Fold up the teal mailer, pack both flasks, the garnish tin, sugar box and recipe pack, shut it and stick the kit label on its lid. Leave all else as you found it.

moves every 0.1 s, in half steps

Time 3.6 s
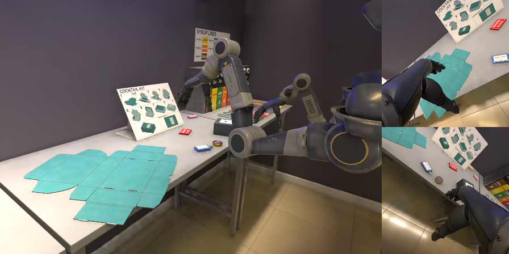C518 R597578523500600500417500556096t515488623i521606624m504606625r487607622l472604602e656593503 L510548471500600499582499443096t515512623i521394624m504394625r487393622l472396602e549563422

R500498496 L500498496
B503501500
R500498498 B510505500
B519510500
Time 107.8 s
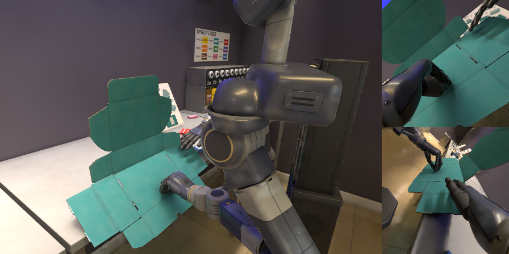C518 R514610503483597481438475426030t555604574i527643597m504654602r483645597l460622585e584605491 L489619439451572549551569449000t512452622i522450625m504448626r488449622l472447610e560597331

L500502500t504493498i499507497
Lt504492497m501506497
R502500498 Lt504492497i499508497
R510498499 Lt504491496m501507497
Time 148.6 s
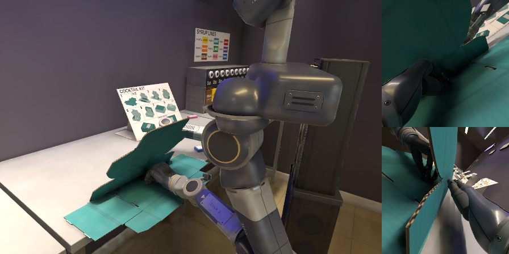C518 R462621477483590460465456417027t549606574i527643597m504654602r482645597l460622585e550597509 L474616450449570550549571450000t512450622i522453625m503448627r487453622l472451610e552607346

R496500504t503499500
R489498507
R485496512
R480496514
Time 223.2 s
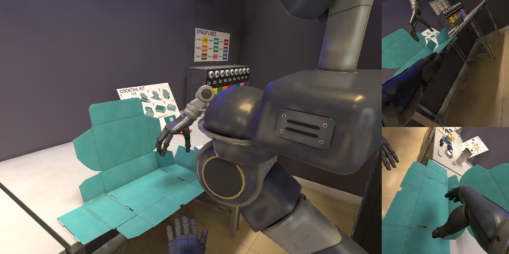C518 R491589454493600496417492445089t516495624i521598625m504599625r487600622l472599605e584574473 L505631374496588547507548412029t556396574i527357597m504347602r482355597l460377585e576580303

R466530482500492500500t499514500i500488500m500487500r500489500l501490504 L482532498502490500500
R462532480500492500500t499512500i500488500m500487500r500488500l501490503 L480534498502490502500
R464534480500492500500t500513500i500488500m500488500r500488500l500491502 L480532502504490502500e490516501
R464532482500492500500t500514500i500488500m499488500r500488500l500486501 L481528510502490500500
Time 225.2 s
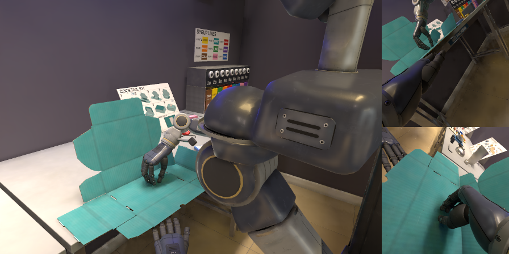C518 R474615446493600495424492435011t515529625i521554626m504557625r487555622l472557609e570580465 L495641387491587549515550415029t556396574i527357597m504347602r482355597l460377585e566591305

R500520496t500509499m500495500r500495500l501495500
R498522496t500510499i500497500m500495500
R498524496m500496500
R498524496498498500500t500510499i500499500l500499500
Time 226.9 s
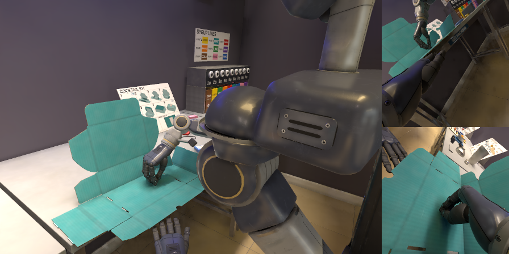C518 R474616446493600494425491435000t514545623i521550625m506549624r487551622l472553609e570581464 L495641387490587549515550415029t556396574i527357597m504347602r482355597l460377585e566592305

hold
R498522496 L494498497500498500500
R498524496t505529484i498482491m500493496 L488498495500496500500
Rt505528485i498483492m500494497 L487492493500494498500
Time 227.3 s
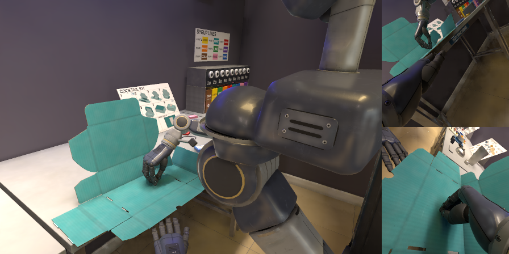C518 R474616446493600494425491435000t514545623i521550625m504548624r487551622l472553609e570581464 L494640386490587549516550415029t556396574i527357597m504347602r482355597l460377585e566591305

L487484493500494498500
Rt505526487i498484493 L488476495
Rt504523489i498486494m501495498 L492472499
Rt504521490i498487494m501496498 L494470501r499499499
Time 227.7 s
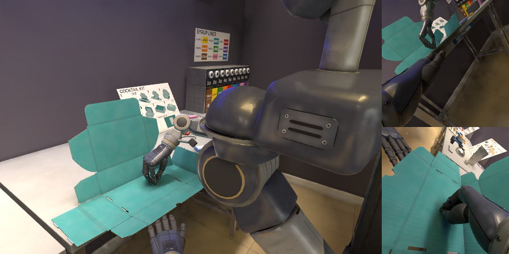C518 R474616446493600494425490435000t513546623i520550625m503548624r487551622l472553609e570581464 L493636385489587548519549415029t556396574i527357597m504347603r483356599l460377585e567591305

Rt505518492i500488495m501496498 L494468501500502500500
Rt505520491 L492468503r499498497
Rt505522489i500485493m501495497 L489468505500504500500m500498498r499497496
L487470507m500498497r499496495
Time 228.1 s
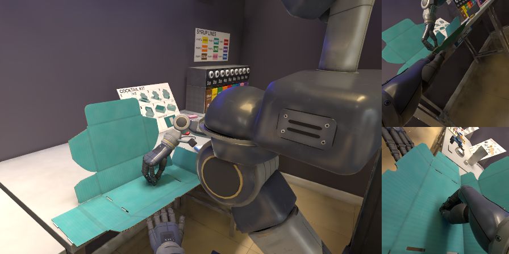C518 R473616446492600494425490435000t514546623i521551626m504548624r487551622l472553609e570581464 L491630386491588547518548414029t556396574i527357597m504348603r483358601l460378585e565592304

Rt505529484i498481491m501493496 L485470508500502502500m500498497r499496496e489516511
R504526496t506530483i498481491 L485470510498502502500r499495495
L483470512m500498498r499494493l500499499
Rt505523488i498485493m501494497 L483474512500500500500m500497498
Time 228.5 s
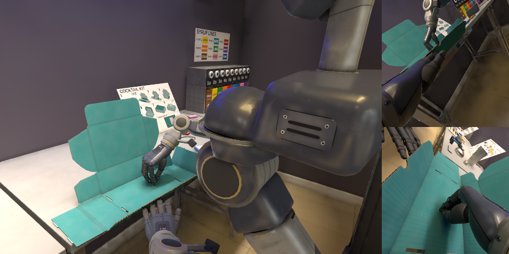C518 R473616446492599494425490435000t513547622i521549625m504548624r487551622l472553609e570581464 L488625387492589545516546413029t556396574i527357597m505347602r483360602l460378586e562596306

Ri498486493 L480474514498500500500r498493492
L478476516498500502500r497491490
R509528495t505524488i497486493 L478478518498500502500m499497496r497491489
Rt505526485i496485492m500493496 L478482518496498500500m499500500r496492490
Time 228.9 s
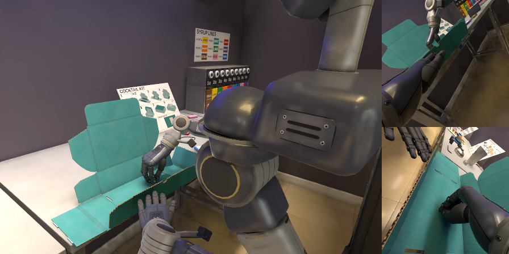C518 R473616446492599494425489435000t514547622i522549625m504548624r487551622l472553609e570581464 L484620390492590543516544412031t556396574i527357597m504345600r484355598l460377585e556601310

Rt506527485i497484492 L476488518494498499500m500501501r496497495
Ri499482492 L472492519494500499500m500502502r495495492
Ri498483492 L472496521492500497500m500502502r495498497
Rt506521489i498487493m502494497 L472500519490498497500r495498496
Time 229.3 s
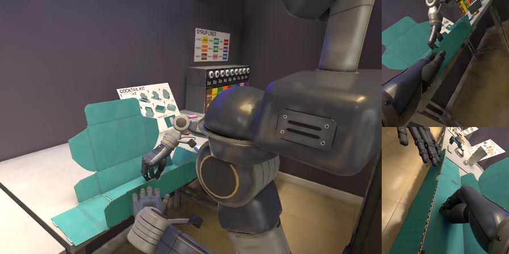C518 R473616446492599493425489435000t513548622i522548625m503548624r487551622l472553609e570581464 L479618394492592539516540410030t556396574i527357597m504346601r484355597l460377585e547607315

Rt505517492i498489495m502496498 L474502519490498497500r494495492
Rt505521489i497487494m502494497 L476504516r494494491
Rt506526485i497484492m501492496 L481504512494498499500r495498496
Rt505525486i497485492 L487506509r495498496
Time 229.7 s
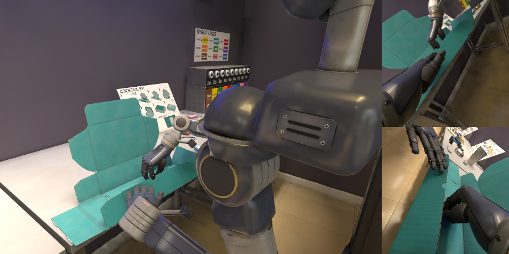C518 R473616446491599494425489435000t514549622i523547624m505549624r487551622l472553609e570581464 L474618397493594534517535408029t556396574i527357597m504347602r482353595l460377585e540611320

Rt505525486 Lr495499496
Rt506526484i497485492 L498504500498500498500r495496492
Lr496499495
Ri498484492m501491496 Lr496497492
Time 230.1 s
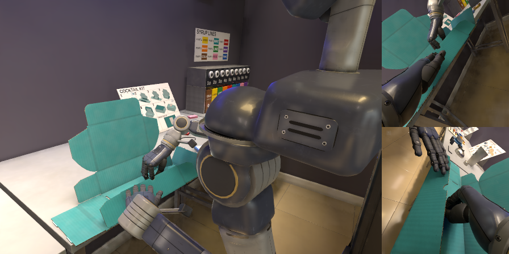C518 R473616445492599493425489435000t513550621i521547624m504550624r487551622l472553609e570581464 L474618397493594534516534408029t556396574i527357597m504347602r481352594l460377585e539611321

Lr497498494
Lr497498496
Lr498500499
Rt506525485i498485492 Lr499501501
Lr499501502
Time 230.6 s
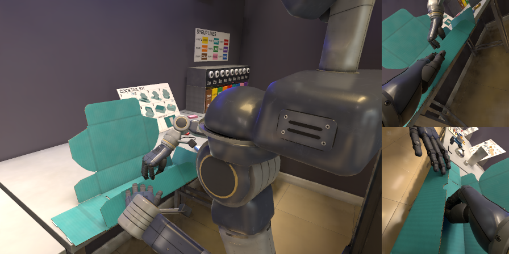C518 R473616445492599493425490435000t513550621i521547624m504550624r487551622l472553609e570581464 L474618397493594534517534408030t556396574i527357597m504347602r480351589l460377585e539611321

Lr500501503
Lr500502504
Rt507526485 L500504500r500502504
L505504494500500498500r500503505
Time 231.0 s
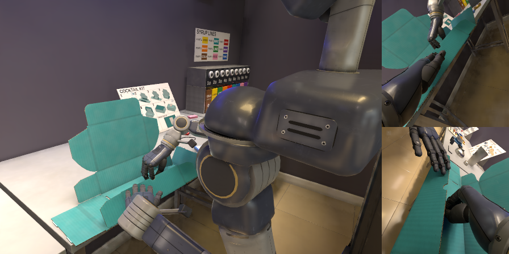C518 R473616445492599493425490435000t513550621i521547624m504549624r487551622l472553609e570581464 L474618397493594534517535408030t556396574i527357597m504347602r481351591l460377585e539611321

L512504485502502498500r500505507
Rt506525485 L517504474504504500500
L520508466504506500500r500505506
L516514464502506498500r500506508
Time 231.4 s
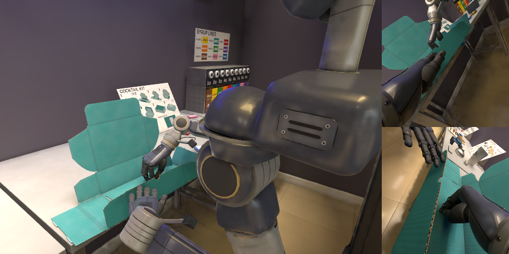C518 R473616445492599493425489435000t513550621i521547624m504550624r487551622l472553609e570581464 L478618392493592539512539409029t556396574i527357597m504347602r483348587l460377585e545608317

L510518461500504498500r499508511
L504522458498504496500r498510513
L498522460498504496500r497511515
L490522459496502496500r496512516
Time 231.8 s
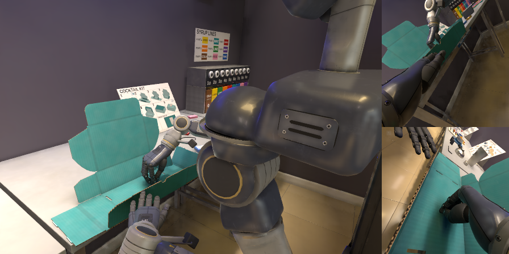C518 R473616445492599493425489435000t513550621i521547624m504550624r487551622l472553609e570581464 L479620384494590542508542410029t556396574i527357597m504347602r486346584l460377585e550606316

L485522456494502495500r496516520
L480520458493502493500r495518522
L480518462493502493500r495519523
R504528502 L478518461493502493500r494520524
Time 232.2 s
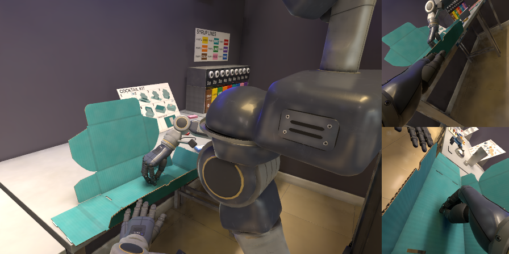C518 R473616445491599494425489435000t513550621i521547624m504550624r487551622l472553609e570581464 L477621375495590543503543410029t556396574i527357597m504347602r489347587l460377585e549607319

L476520461r493521524
L472522463491500491500r491520522
L471512471r495503502
R506528503t507526485 L471506473496504498500r500491491
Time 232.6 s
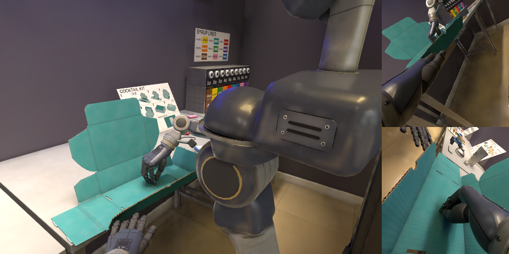C518 R473616445492599493425490435000t513550621i521547624m504549624r487551622l472553609e570581464 L471624367498591541503541409029t556396574i527357597m504347602r480364606l460377585e543611324

L471506475496504500500r502491492
L468506476498506500500r502493494
L467504484498506500500r501497497
L466502500498506498500
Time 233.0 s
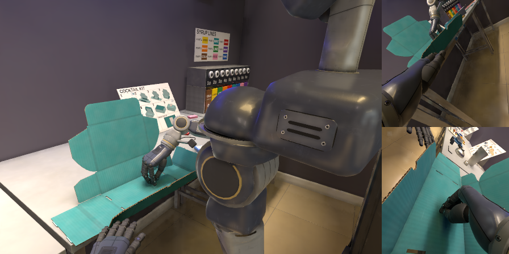C518 R473616445492599493425490435000t513550621i521547624m504549624r487551622l472553609e570581464 L464625363500592540498540408029t556396574i527357597m504347602r482355598l460377585e532614333

L464500514498508498500
L466500520500508500500
L467500523500508502500r499499499
L469500525498508500500
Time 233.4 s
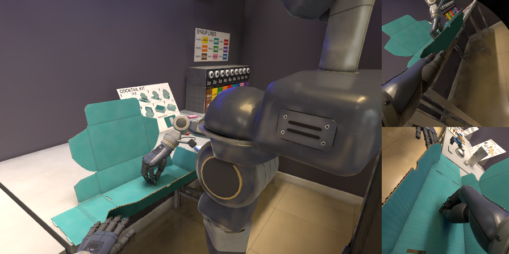C518 R473616445492599493425490435000t513550621i521547624m504549624r487551622l472553609e570581464 L457625367503592540493540409029t556396574i527357597m504347602r483355598l460377585e520614342

L469500529498506500500r499499498
L471498531500506500500e466494516
L472496531500508500500r499499498
L474496531500508500500r500500501
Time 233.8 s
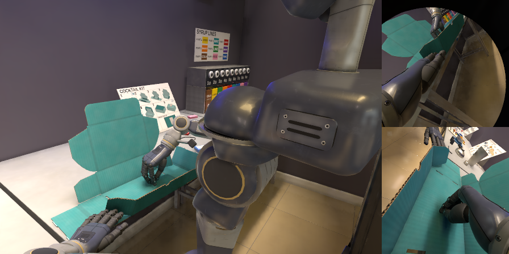C518 R473616445492599493425490435000t513550621i521547624m504549624r487551622l472553609e570581464 L451625374505592540487540409029t556396574i527357597m505347603r482354596l460377585e511613347

L478496536500508500500m499499499
L480496538500508500500e475496505
L484494538500508502500r500500499
L488494537500508502500m499499499r500499498
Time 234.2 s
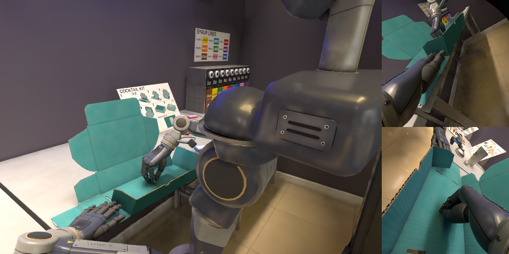C518 R473616445492599493425490435000t513550621i521547624m504549624r487551622l472553609e570581464 L446624382507592539481540410029t556396574i527357597m504347602r482355598l460377585e506612349

L494494540500508500500e484496500
L497494542498508500500m499499499r500499498
L500494540500508500500m500499498
L506494541500508500500m500500499
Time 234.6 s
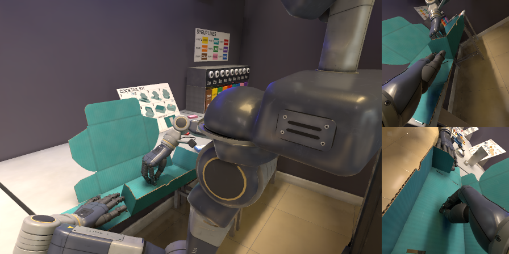C518 R473616445492599493425490435000t513550621i521547624m504549624r487551622l472553609e570581464 L446622390510592539476540412030t556396574i526357597m504346601r483357601l460377585e503611350

L514496538500508500500m501501500
L518498538500506500500
L518498534500504500500m500500501
L515498528500504500500r500497497
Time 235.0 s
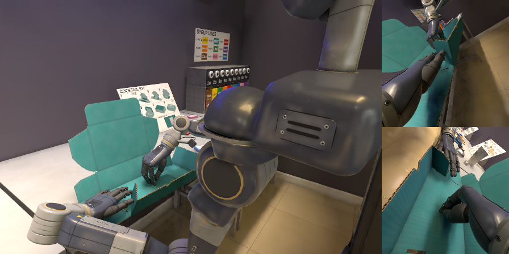C518 R473616445492599493425490435000t513550621i521547624m504549624r487551622l472553609e570581464 L449622398512592538472540413029t555396574i526357597m504346601r483358601l460377585e503611351

L510498519
Lr500497496
Lr500498497
Lr500500499
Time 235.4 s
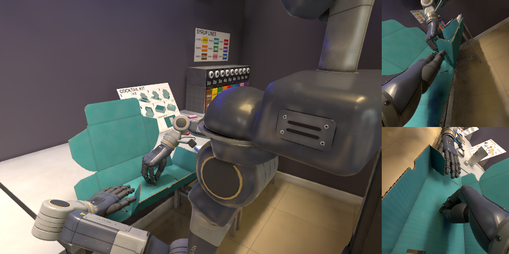C518 R473616445492599493425490435000t513550621i521547624m504549624r487551622l472553609e570581464 L450621400513592538471540413029t555396574i527357597m504346602r483354596l460377585e504611352

Lr500501501
Lt500500501r500501501
hold
Lt501501501
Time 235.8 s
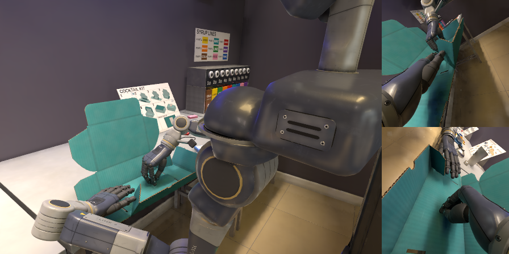C518 R473616445492599493425490435000t513550621i521547624m504549624r487551622l472553609e570581464 L450621400513592538472540413029t555396574i527357597m504346602r483355598l460377585e504611352

Lt502501500
Lt502501500
hold
hold
L500502502
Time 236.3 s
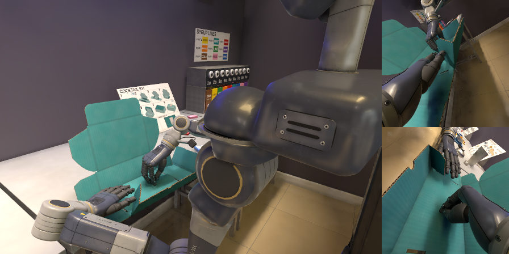C518 R473616445492599493425490435000t513550621i521547624m504549624r487551622l472553609e570581464 L450622400513592538472540413030t556396574i527357597m504346602r483355597l460377585e504611352

hold
hold
L502500502
hold
hold
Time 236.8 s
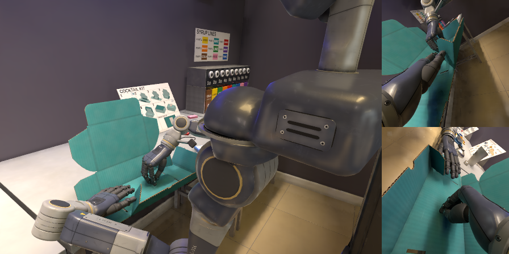C518 R473616445492599493425490435000t513550621i521547624m504549624r487551622l472553609e570581464 L450622400513592538472540413030t556396575i527357597m504346602r483355597l460377585e504611352

hold
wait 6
Lt500500499
hold
Lt499499500
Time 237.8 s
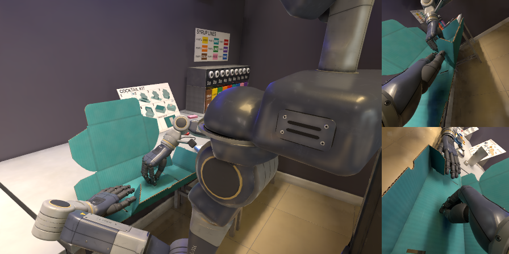C518 R473616445492599493425490435000t513550621i521547624m504549624r487551622l472553609e570581464 L450622400513592538471540413030t555396574i527357597m504346602r483355597l460377585e504611352

Lt503501500
Lt501500500
hold
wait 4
Lt501501500
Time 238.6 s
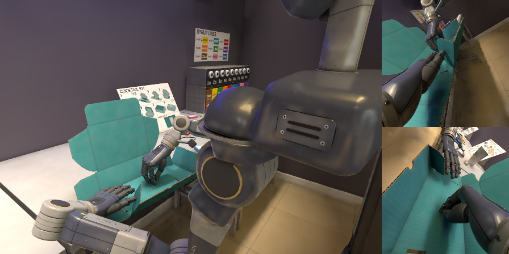C518 R473616445492599493425490435000t513550621i521547624m504549624r487551622l472553609e570581464 L450622400513592538472540413029t555396574i527357597m504346602r483355597l460377585e504611352

hold
hold
Lt502501500
hold
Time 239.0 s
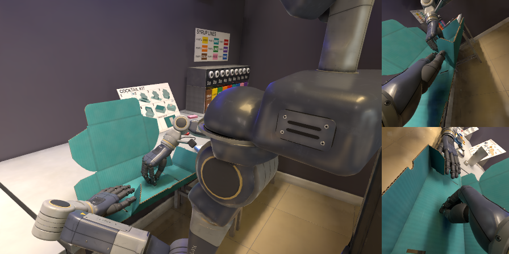C518 R473616445492599493425490435000t513550621i521547624m504549624r487551622l472553609e570581464 L450622400513592538472540413030t556396574i527357597m504346602r483355597l460377585e504611352

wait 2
Lt500500501
Lt499500501
Lt498500501
Lt495499501
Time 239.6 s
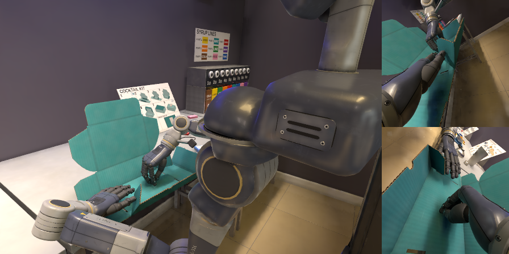C518 R473616445492599493425490435000t513550621i521547624m504549624r487551622l472553609e570581464 L450621400513592538472540413030t555396575i527357597m504346602r483355597l460377585e504611352

Lt498499500
hold
Lt502500500
Lt503500500
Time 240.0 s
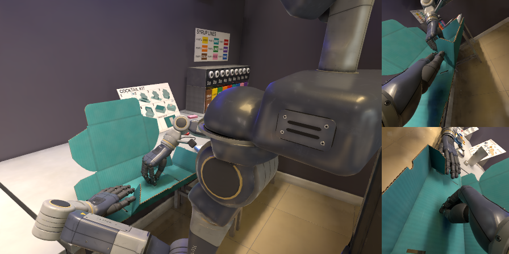C518 R473616445492599493425490435000t513550621i521547624m504549624r487551622l472553609e570581464 L450622400512592538472540413029t553395575i526357597m504346602r483355597l460377585e504611352

hold
hold
Lt503501500
hold
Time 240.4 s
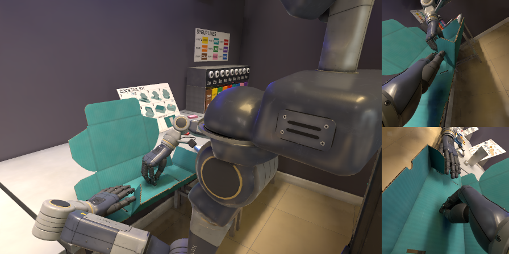C518 R473616445492599493425490435000t513550621i521547624m504549624r487551622l472553609e570581464 L450622400512592538472540413029t555396575i527357597m504346602r483355597l460377585e504611352

hold
Lt503501500
hold
Lt503501499
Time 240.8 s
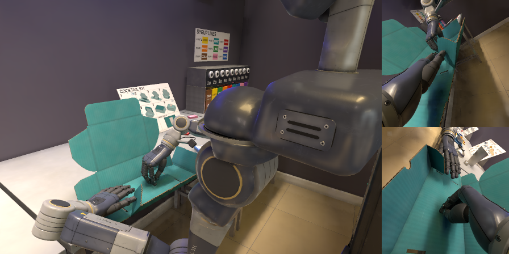C518 R473616445492599493425490435000t513550621i521547624m504549624r487551622l472553609e570581464 L450622400513592538472540413030t556396574i527357597m504346602r483355597l460377585e504611352

Lt501501500
hold
Lt501500500
hold
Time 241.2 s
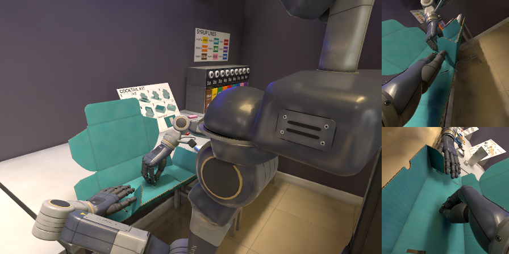C518 R473616445492599493425490435000t513550621i521547624m504549624r487551622l472553609e570581464 L450622400513592538472540413030t557397574i527357597m504346602r483355597l460377585e504611352

hold
hold
hold
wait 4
L489498489500502502500t500501500
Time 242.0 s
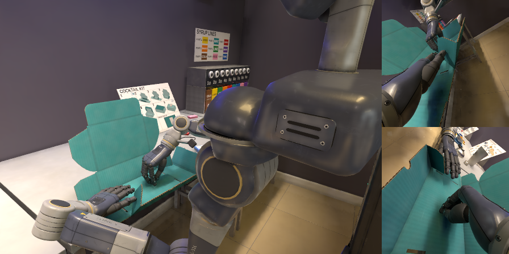C518 R473616445492599493425490435000t513550621i521547624m504549624r487551622l472553609e570581464 L450622400513592538471540413030t557396574i527357597m504346602r483355597l460377585e504611352

L475498475498502502500
L460496463498500502500t499500500
L451494454496500502500e453488487
L447496448494502503500t499499500e447486472
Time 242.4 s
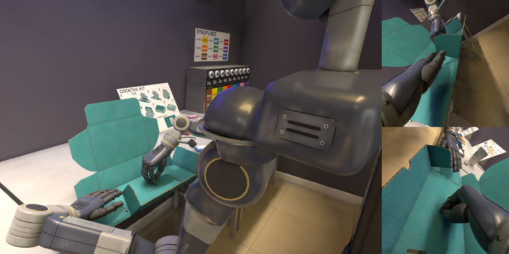C518 R473616445492599493425489435000t513550621i521547624m504549624r487551622l472553609e570581464 L441620391512593536471538412031t556397574i525354594m504346602r483355597l460377585e496609351

L443496448492502503500i503502503e445484468
L440494455489502505500i503503504e443478468
L436494463487500505500i501501502e441474468
L431492466487500505500i499500500e440468463
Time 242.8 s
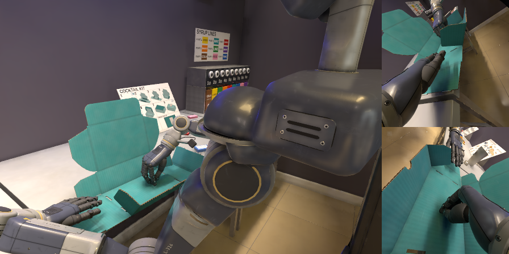C518 R473616445492599493425490435000t513550621i521547624m504549624r487551622l472553609e570581464 L427619381510595528469530410029t555396574i527357598m504346602r483355597l460377585e484604344

L433492471487500505500i499500499e442464462
L433492491485500506500i500499498
L434492513483498506500i500500499
L438492536483500506500
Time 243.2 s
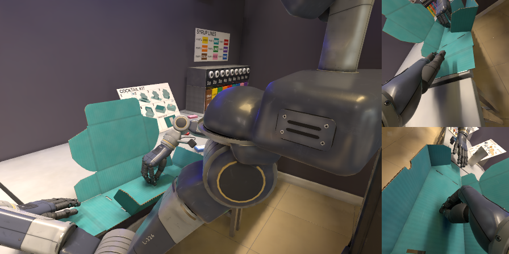C518 R473616445492599493425490435000t513550621i521547624m504549624r487551622l472553609e570581464 L412618380506598517468518407029t555396574i527357597m504346602r483355597l460377585e471595340

L442492550483500508500
L446494557485500506500
L450496555489500505500
L461498546493500505500
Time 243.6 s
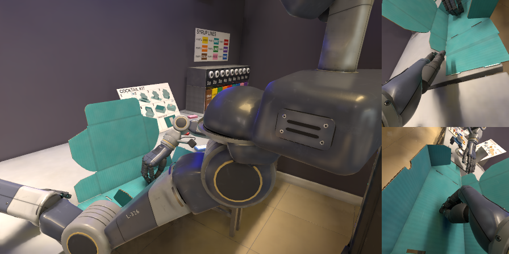C518 R473616445492599493425490435000t513550621i521547624m504549624r487551622l472553609e570581464 L400617391503600507467508406029t555396574i527357597m504346602r483355597l460377585e460582345

L474500535496500504500
L489500525
L504500521
L516502524
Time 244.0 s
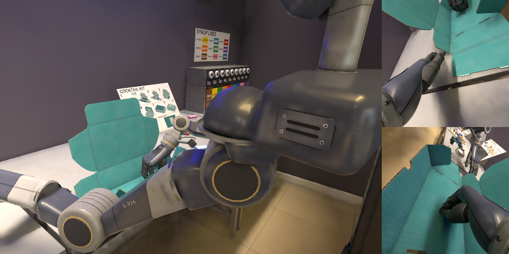C518 R473616445492599493425490435000t513550621i521547624m504549624r487551622l472553609e570581464 L399617396502600506467506406029t555396574i527357597m504346602r483355597l460377585e458577348

L521504528
L523504531500502500500
L523502531
L525504527500502500500
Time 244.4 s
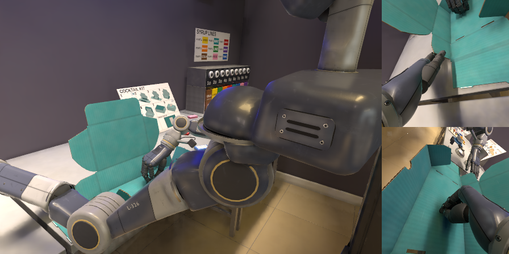C518 R473616445492599493425490435000t513550621i521547624m504549624r487551622l472553609e570581464 L403618402502600506466506406029t555396574i527357597m504346602r483355597l460377585e461581350

L528502519i500501501
L532502505502504498500
L533502491504504498500i500501502
L532504483504504498500
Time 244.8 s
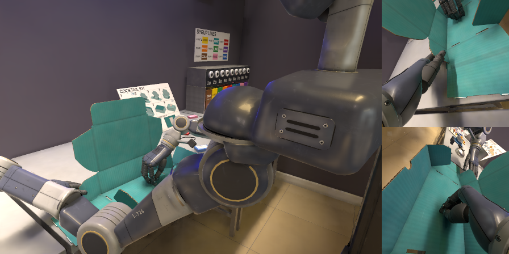C518 R473616445492599493425490435000t513550621i521547624m504549624r487551622l472553609e570581464 L410618402502600508464508407029t555396574i526358598m504346602r483355597l460377585e465587350

L530504481504506498500i501500501
L532504483504506498500i501499499
L532502483504506498500
L534500486506508497500i502499498
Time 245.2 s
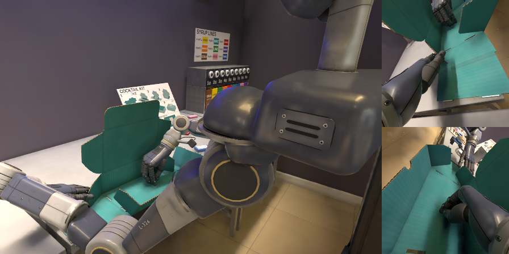C518 R473616445492599493425490435000t513550621i521547624m504549624r487551622l472553609e570581464 L417618398504599512461512409029t555396574i524357598m504346602r483355597l460377585e469592347

L536500488506508497500i503499498
L535500492506510497500i504498498
L535500494509510495500i504499499
L536498502509510495500i503499499
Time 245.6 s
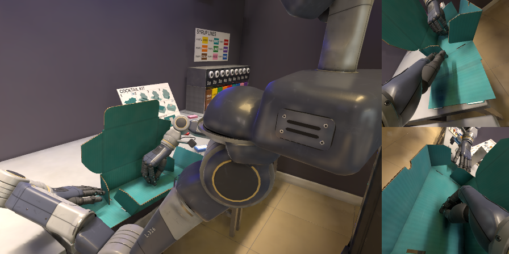C518 R473616445492599493425490435000t513550621i521547624m504549624r487551622l472553609e570581464 L424619397508598517456519412029t555396574i528356597m503347602r483355597l460377585e474597345

L535498508509510495500
L535500514507510495500i499500500m502499498
L532500518506508497500e515510512
L530500521504506498500m502499498
